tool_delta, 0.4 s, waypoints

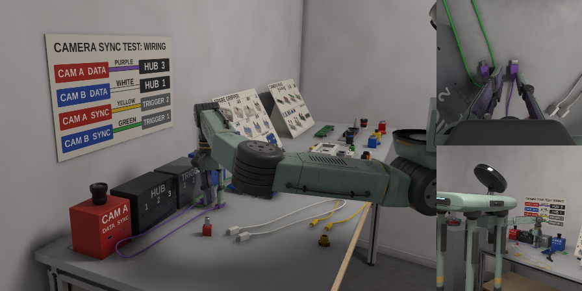R -10 440 1100, 9 99 -6, 84 -10 -53, 26. Base. Camera 1330, 0 25 97, 100 0 0

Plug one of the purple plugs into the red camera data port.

R500510502501500500501
